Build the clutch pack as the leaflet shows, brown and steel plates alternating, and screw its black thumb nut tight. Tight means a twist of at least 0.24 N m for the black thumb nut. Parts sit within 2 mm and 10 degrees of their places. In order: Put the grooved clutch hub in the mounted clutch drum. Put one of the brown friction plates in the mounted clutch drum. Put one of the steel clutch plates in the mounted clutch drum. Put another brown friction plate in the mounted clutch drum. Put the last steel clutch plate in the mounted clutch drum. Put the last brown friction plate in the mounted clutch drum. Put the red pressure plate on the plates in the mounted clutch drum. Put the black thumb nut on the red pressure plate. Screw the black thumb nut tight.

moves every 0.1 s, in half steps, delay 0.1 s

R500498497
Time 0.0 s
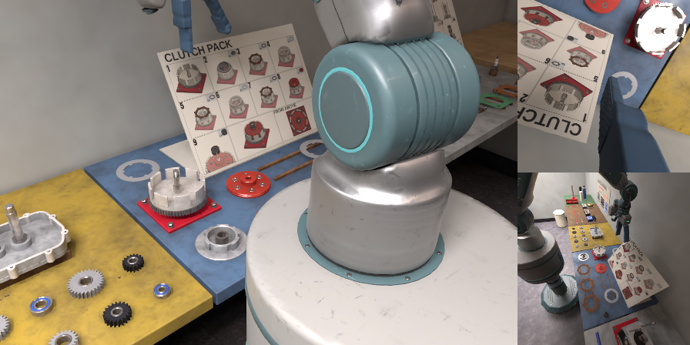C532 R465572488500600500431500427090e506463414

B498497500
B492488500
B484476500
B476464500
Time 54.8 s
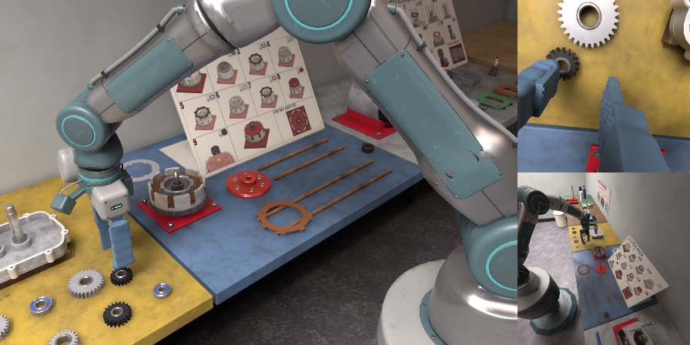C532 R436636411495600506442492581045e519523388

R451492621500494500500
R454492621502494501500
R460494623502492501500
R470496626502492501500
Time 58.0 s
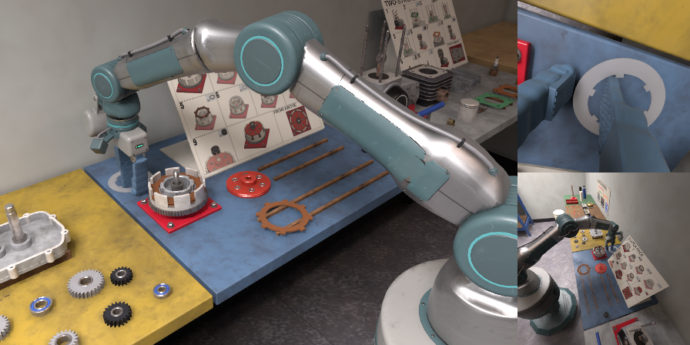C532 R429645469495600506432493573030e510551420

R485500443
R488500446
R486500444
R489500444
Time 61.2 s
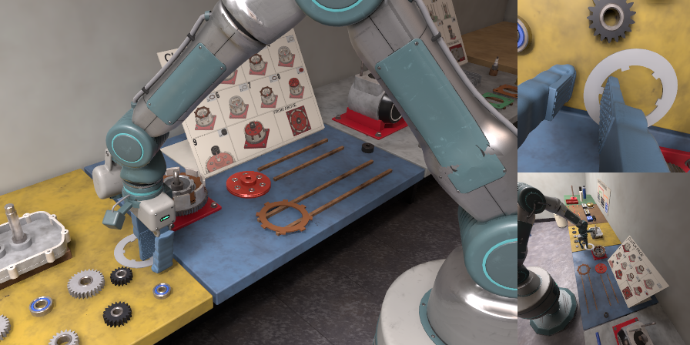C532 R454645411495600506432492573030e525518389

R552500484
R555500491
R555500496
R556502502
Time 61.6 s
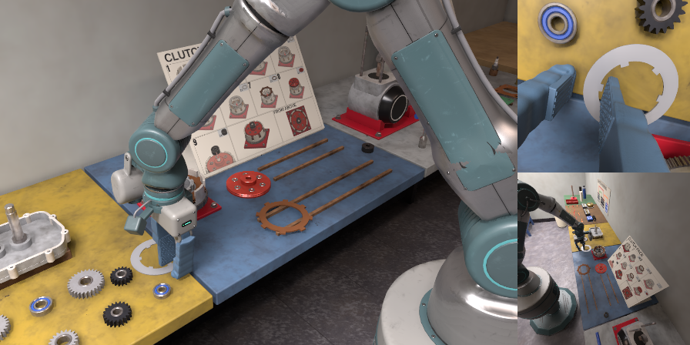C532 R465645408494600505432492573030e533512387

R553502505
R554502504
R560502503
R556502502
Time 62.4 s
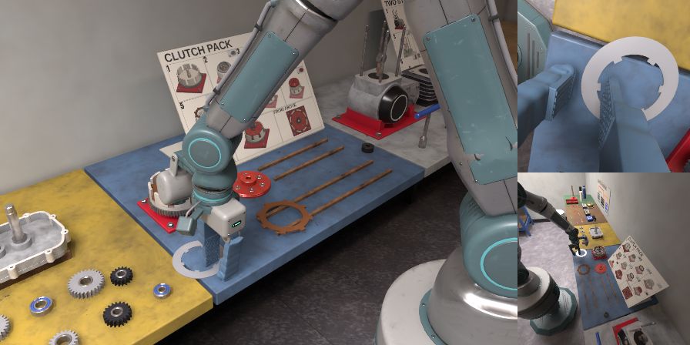C532 R483645408495600505432493573030e542507386

R549502473
R545502467
R540502468
R532500467
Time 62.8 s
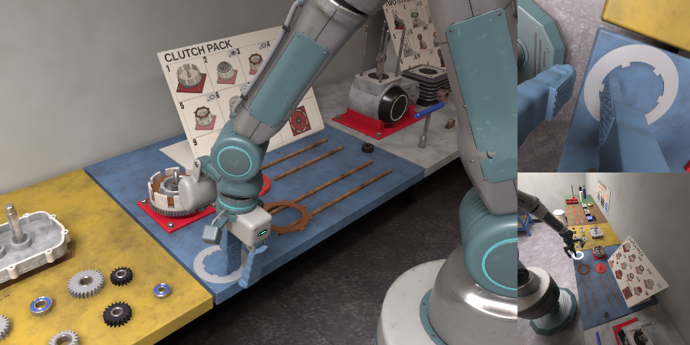C532 R492645402494600506432491573030e549503384

R526500472
R525498474
R518498481
R510496488
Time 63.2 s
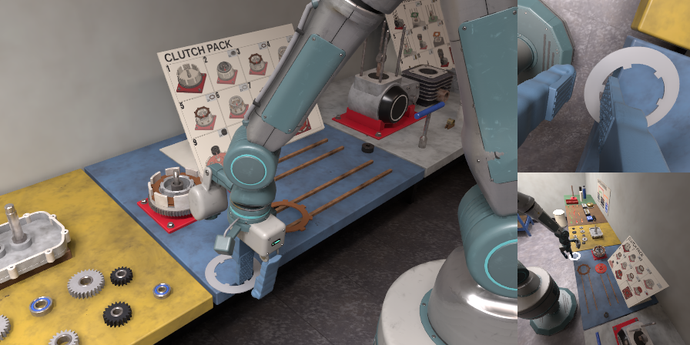C532 R497645397495600506432493573030e552502381

R505498494
hold
hold
hold
R504498498
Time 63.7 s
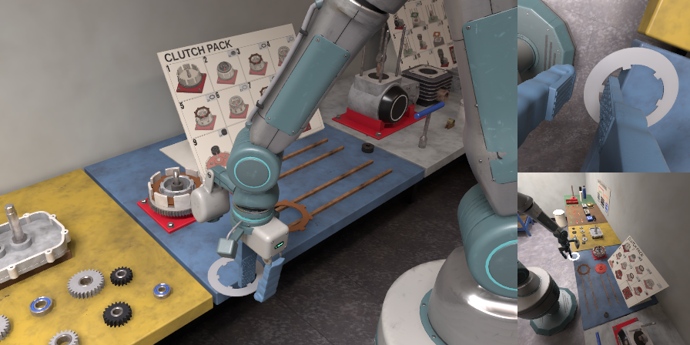C532 R498645396495600505432493573030e552502380

R504498498502500501500
R503502500503500505500
R499506502508500509500
R499508502511500512500
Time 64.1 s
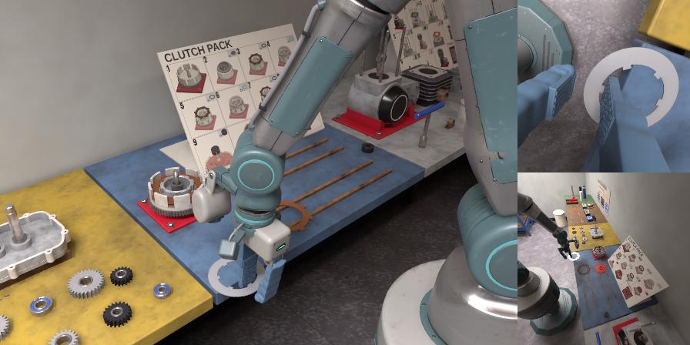C532 R498646396493600507432490573030e553501380

R500506500511500512500
R503502497
R504500495502500504500
hold
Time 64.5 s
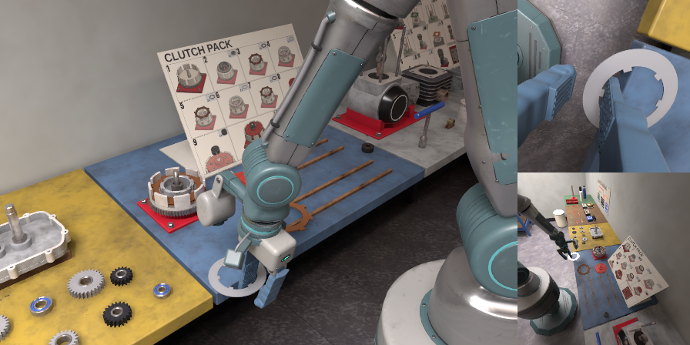C532 R498647395487598513433482572030e553501379

hold
hold
R502498501500500500480
hold
hold
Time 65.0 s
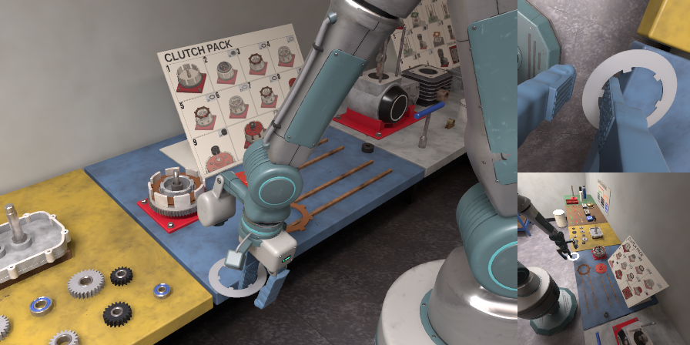C532 R498647395487598513433482572025e553501379

hold
hold
hold
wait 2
R502474501
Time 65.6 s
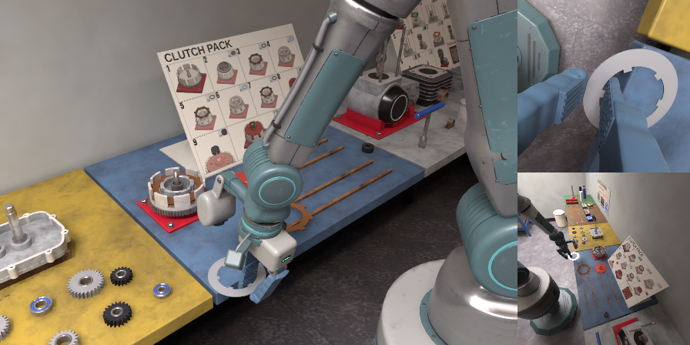C532 R498647395487598513433482572018e553501379

R499448507500498500500
R484426528498492499500
R470422555497484497500
R455424579494478495500
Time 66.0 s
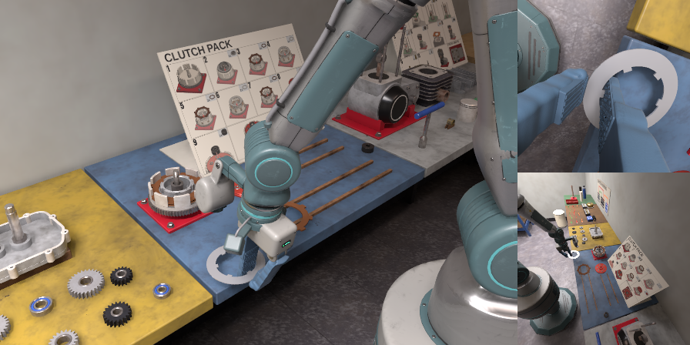C532 R497639398487598512431482570018e561499378

R449430593495474493500
R444440599495470493500
R442448600496468492500
R443460603498470493500
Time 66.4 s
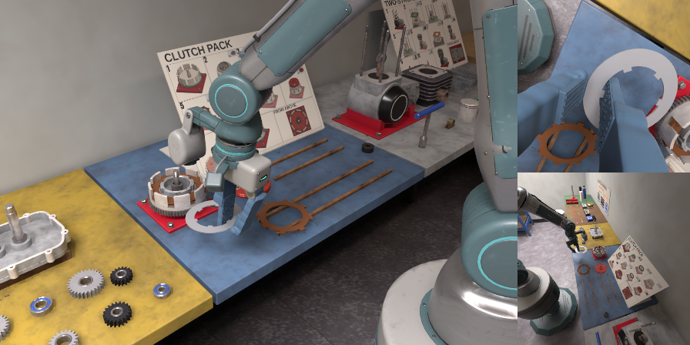C532 R485624417490599504418489556018e558500386

R443472603498470493500
R441480605497474495500
R442484600498478496500
R452506583500484497500
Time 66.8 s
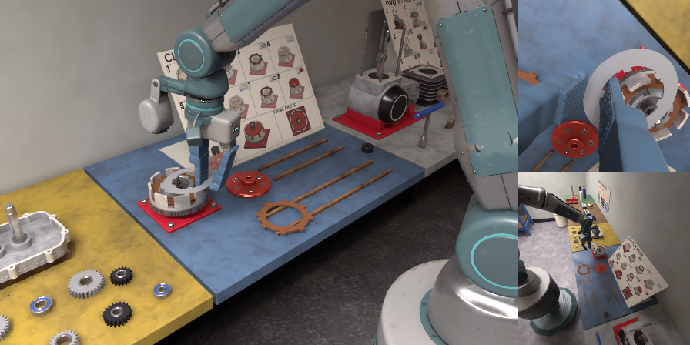C532 R475619436495600500409495540018e549505395

R467528556
R484542528
R495538509
R503524497502500501500
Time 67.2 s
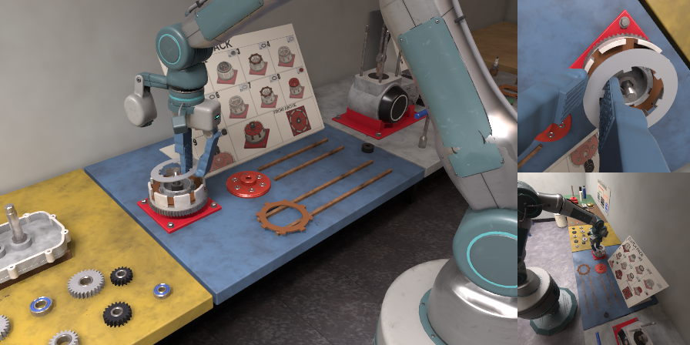C532 R467623449496600499406497534018e539513403

hold
hold
hold
hold
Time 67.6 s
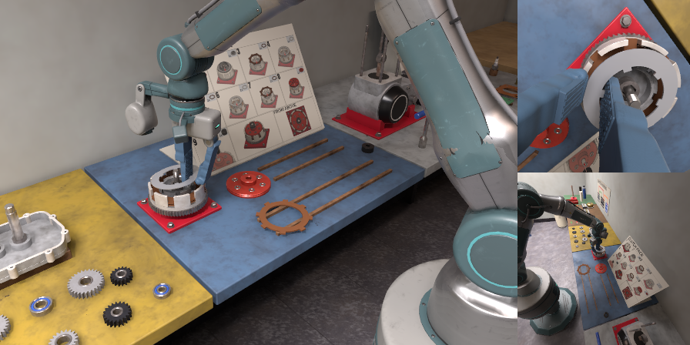C532 R467627448496600500406496534018e538513404

R502498501
R502500501
R502504501
R502508501
R502508501
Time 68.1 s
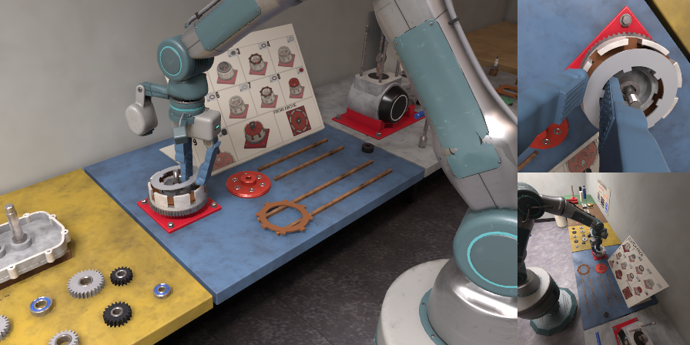C532 R467627449496600500406496534018e538514404

R501508498
R501506498
R501506498
hold
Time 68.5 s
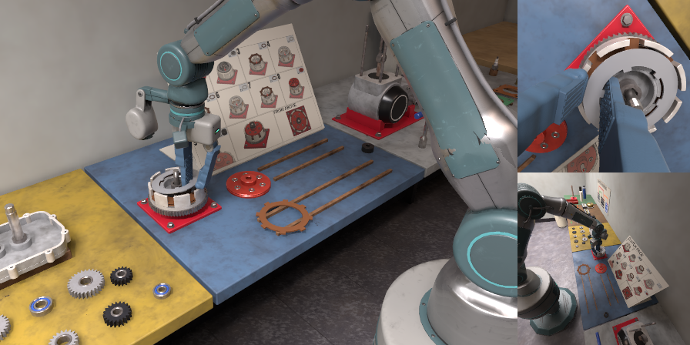C532 R467629449496600500406496534018e537514405

hold
hold
R503498500500500500514
R503498500500500500510
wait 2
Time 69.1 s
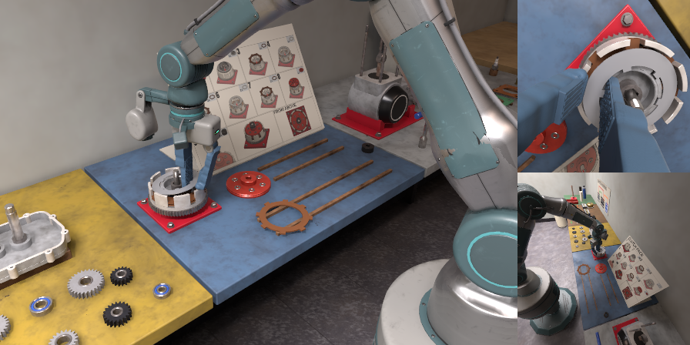C532 R467630449496600500406496534021e537515405

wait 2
R500498500
R497498500
R497496500
R498494499
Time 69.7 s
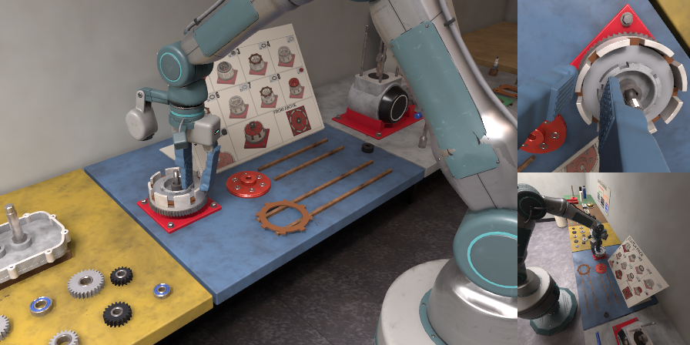C532 R467630449496600500406497534028e537515405

R500484500
R501468498
R503456500
R503454500
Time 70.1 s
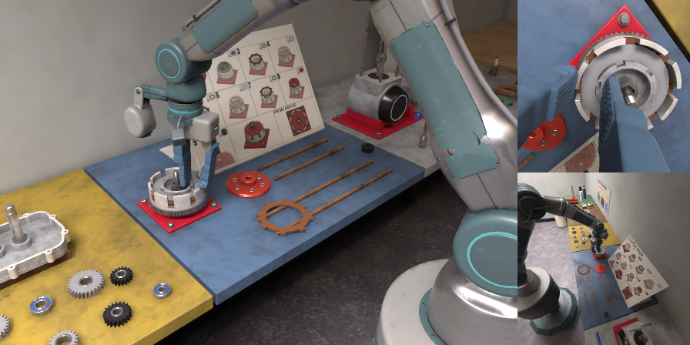C532 R466627449496600500406497534028e537514404

R502464501
R503480500
hold
hold
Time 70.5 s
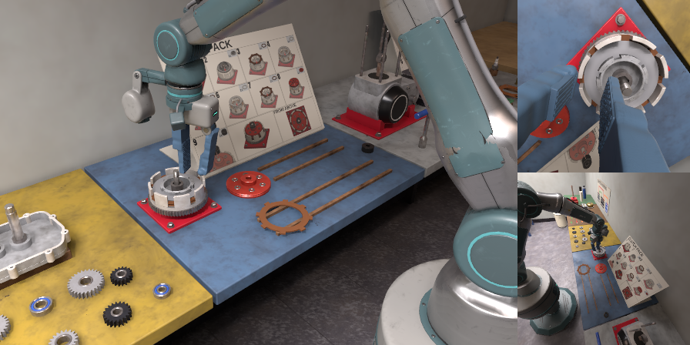C532 R466620449496600500406496534028e540512403

hold
R514482499500496500500
R530468499500490500500
R564468498500476503500
R592486499500460503500
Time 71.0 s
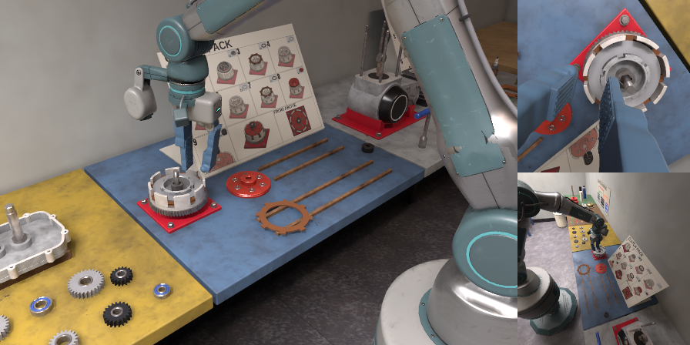C532 R469618449496600500405496531028e542510402

R613506498502442504500
R619520498502432504500
R619534495499426504500
R613540495499424504500
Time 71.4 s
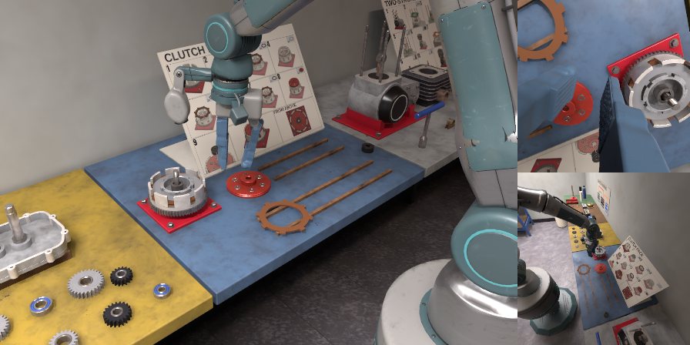C532 R489618449493600499400493495028e556504398

R610546493499428504500
R607548490500434503500
R589548490499450502500
R566548492498464499500
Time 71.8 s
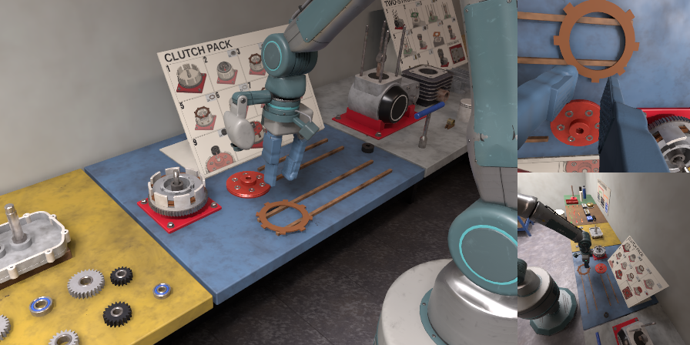C532 R511627447491599494415489448028e565501397

R539546496498480499500
R520538498
R508520499
R503506497
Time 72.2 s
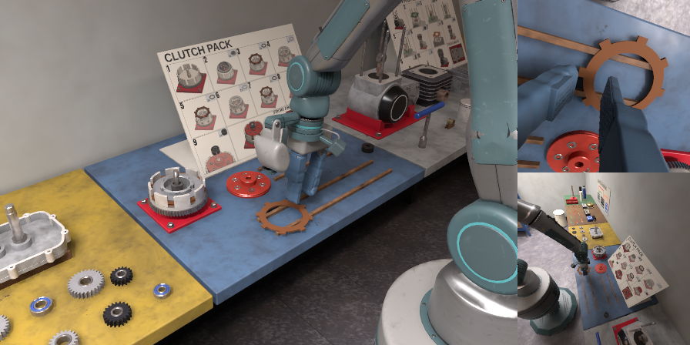C532 R520637447491599492425488435028e565502402

hold
hold
R500498500
hold
hold
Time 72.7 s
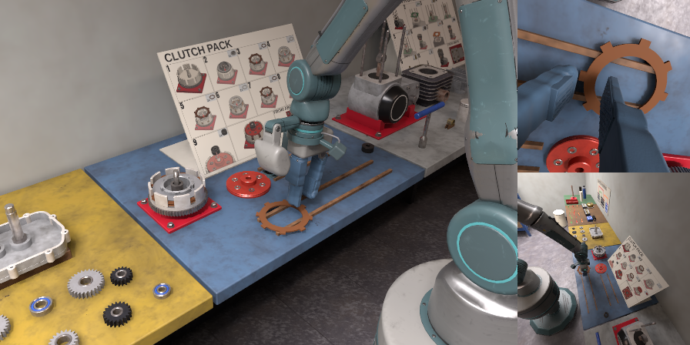C532 R521638447492599492425489435028e564502402

hold
R500498497
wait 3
R502510501
R503522503502500501500
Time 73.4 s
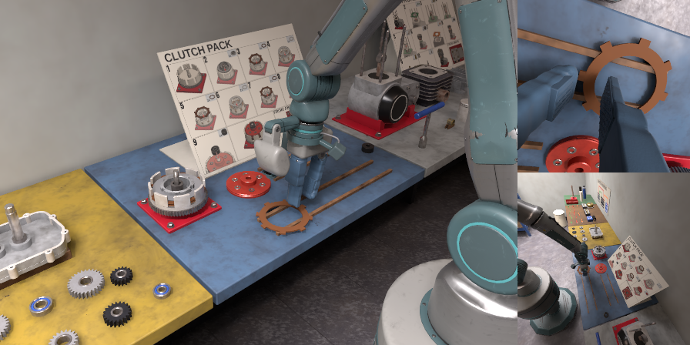C532 R520638447492599492425489435028e564502402

R504530501
R503528500
R503518503
R505510504
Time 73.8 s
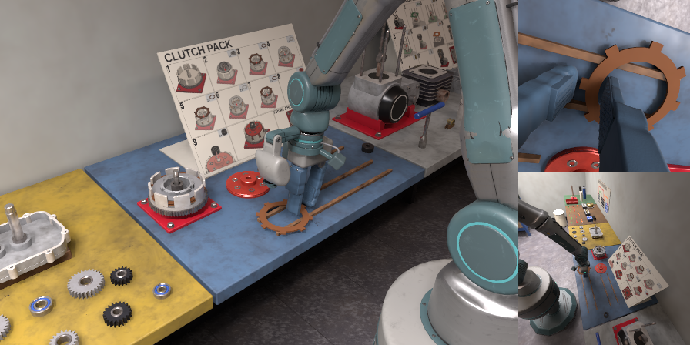C532 R521644447492599492425489435028e562504406

R505504504
R504502501
hold
hold
R503502500501500498484
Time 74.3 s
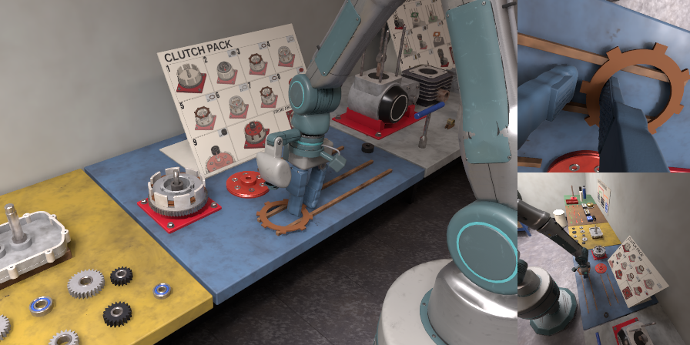C532 R521645448491599492425488435028e561505407

hold
hold
hold
hold
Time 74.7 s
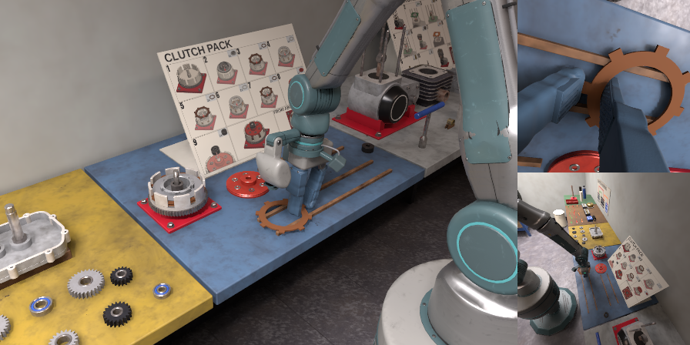C532 R521645448492599492425489435021e561505407

R503502500500500500500
hold
hold
hold
R500480500
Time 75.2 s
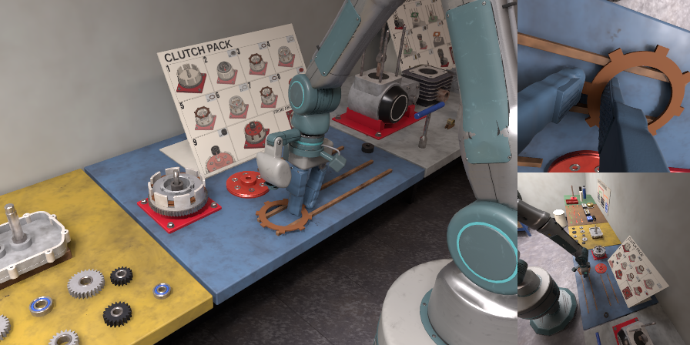C532 R521645448492599492425489435021e561505407

R496456499
R477430502501500498500
R455418504503498497500
R427420510504498495500
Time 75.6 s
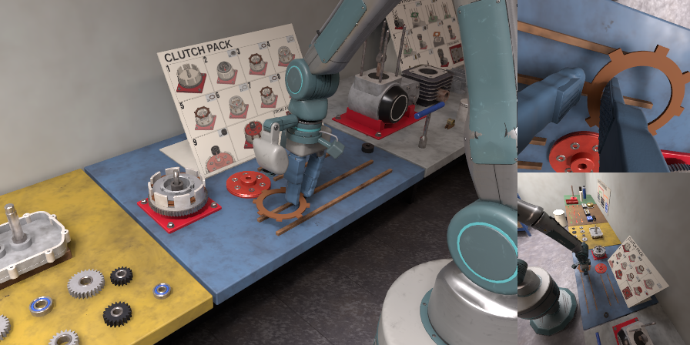C532 R519636449492599493425490435021e564503403

R408430514505498494500
R392444517505498494500
R387454518505496494500
R385464516505496494500
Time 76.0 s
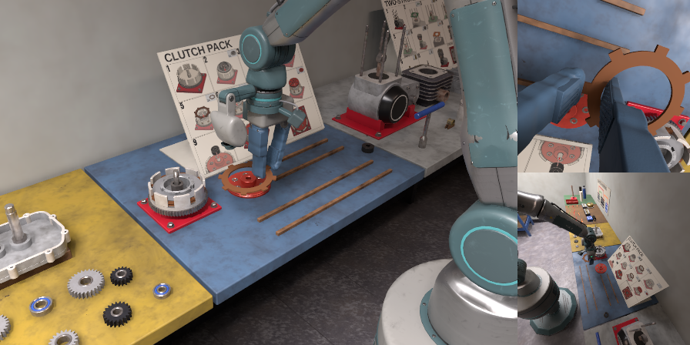C532 R500623452497600497426496433021e559503400

R387472518507498495500
R385480519505498497500
R390488520504498498500
R413512516
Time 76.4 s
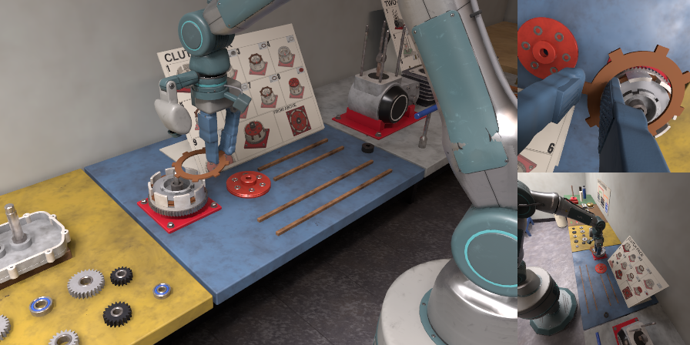C532 R476618456502600500427502432021e546509404

R444534511
R478544505502500501500
R494536501
R504522498
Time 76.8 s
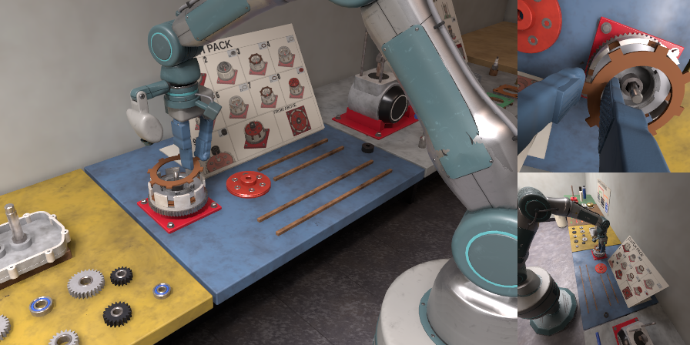C532 R466624458503600501427503432021e535517408

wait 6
R503496500
hold
hold
hold
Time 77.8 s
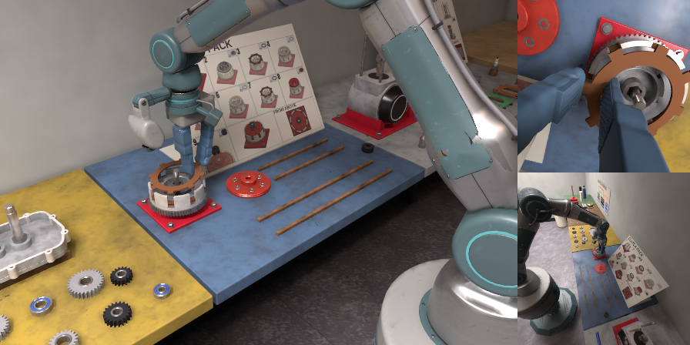C532 R466626458503600501427503431021e535518409

R501500498
R501502496
R501506496
R501506498
R500508500
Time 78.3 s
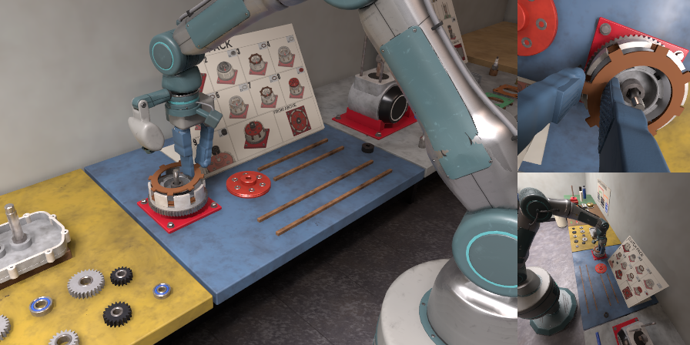C532 R466627457503600501427503431021e534518409

R502508501
R501508498
R503504500
hold
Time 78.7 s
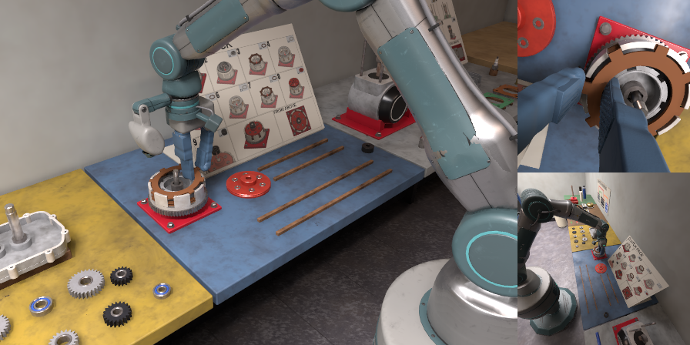C532 R466629457503600501427503431021e533519409

R503498500
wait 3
R501498498502500501514
R501498498502500501510
hold
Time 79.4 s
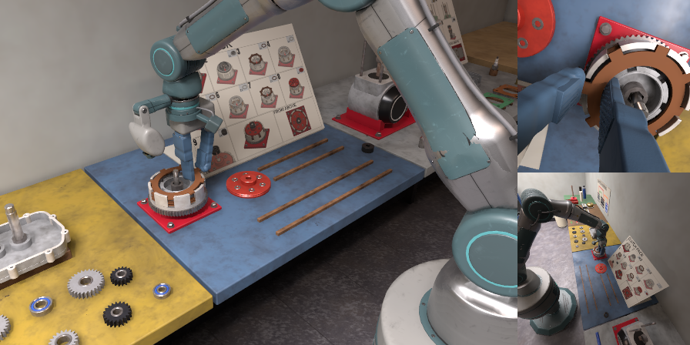C532 R466630457502600502427503432021e533519409

hold
hold
hold
R500496497
R494498492
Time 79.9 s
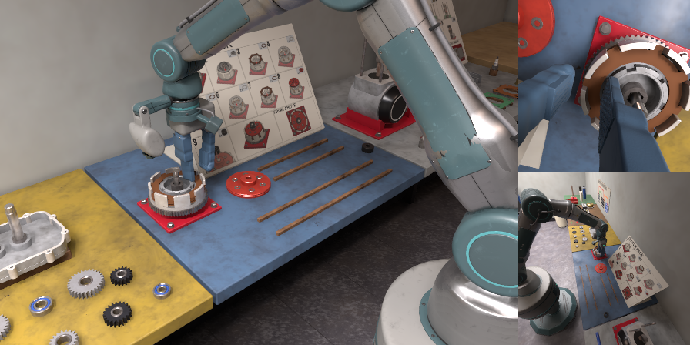C532 R466630457502600502427503432031e534518409

R491496490
R495494493
R501482498
R503468500
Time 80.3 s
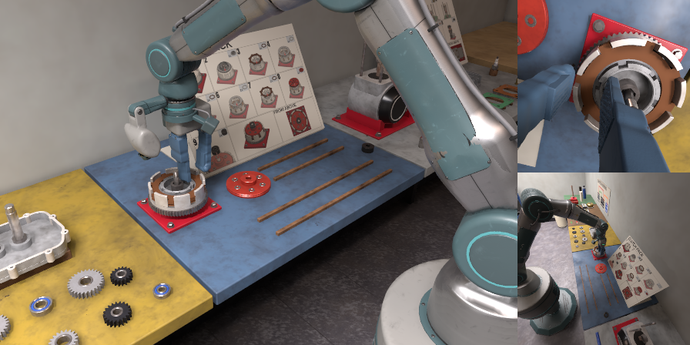C532 R465629456502600502427503431031e533519408

R503456500
R501454498
R503464500
hold
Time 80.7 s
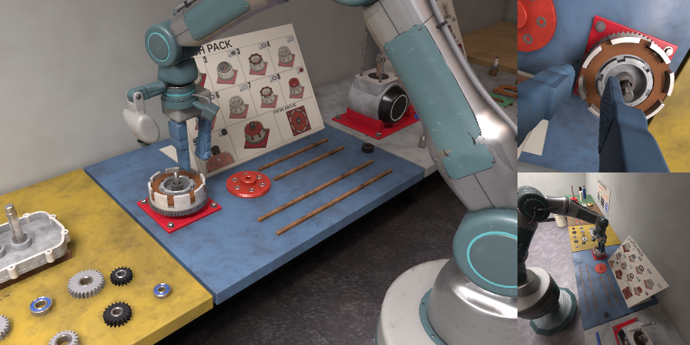C532 R465621456502600502427503431031e535517407

R503494500
hold
hold
R516482506499500502512
R536470517497498503500
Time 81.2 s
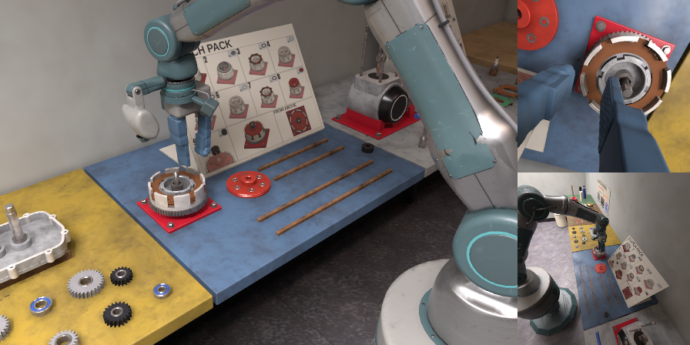C532 R465620456502600502427503431031e536516407

R570474535495496506500
R595494548492496506500
R603526552491496508500
R594552544490494509500
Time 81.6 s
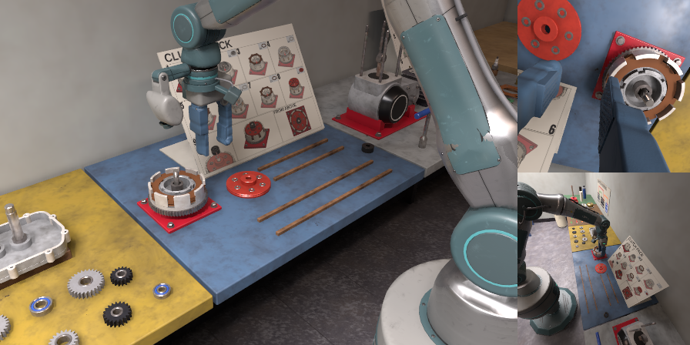C532 R476617462499600499429498430043e544512408

R567574529491494508500
R540578518493496505500
R519570505
R510550501
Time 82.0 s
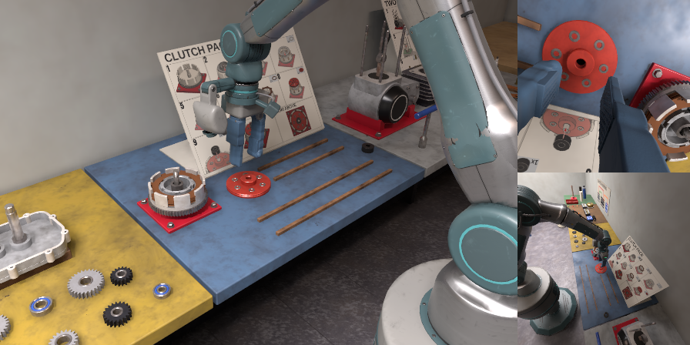C532 R490630469493599492431489428043e548513415

R505526497
hold
hold
hold
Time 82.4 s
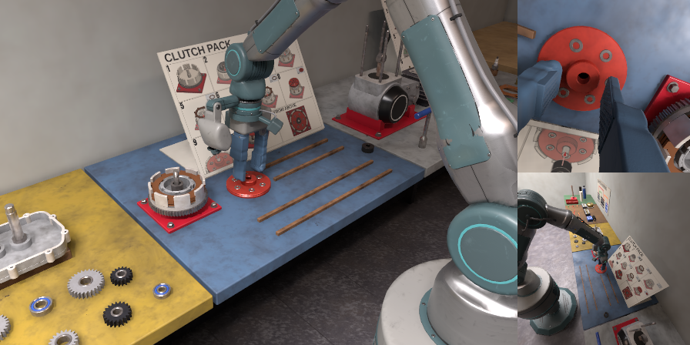C532 R492637469493599491432489428043e547515418

hold
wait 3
R503504497
R505512497502500501500
R505518497
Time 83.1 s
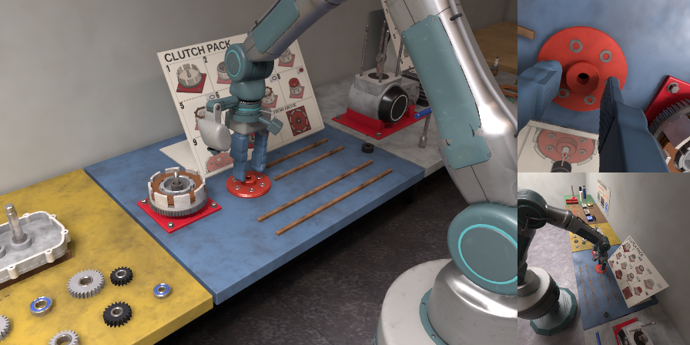C532 R492638469493599492432489428043e547515418

R503516500
R503514503
R505508504
R504504501
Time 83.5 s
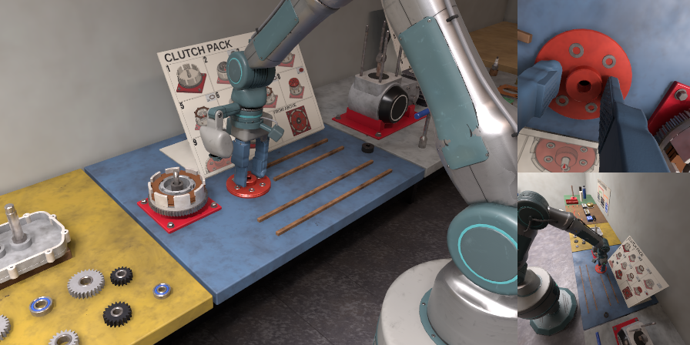C532 R492641469493599492432489428043e546516419

hold
hold
R501496498500500500460
R501496498500500500460
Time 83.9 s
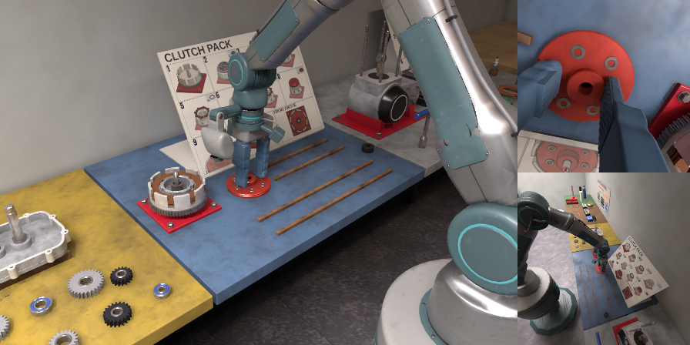C532 R493642470493599492432489428043e546517419

R501496498500500500460
hold
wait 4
R501476498
R500450497
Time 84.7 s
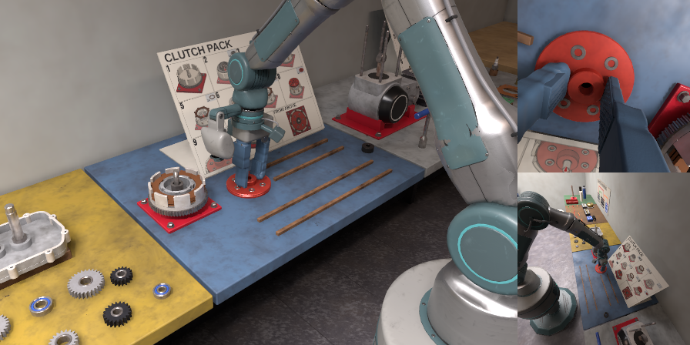C532 R493642469493599492432489428035e546517419

R497416497
R492400491
R468402479500502500500
R441418461
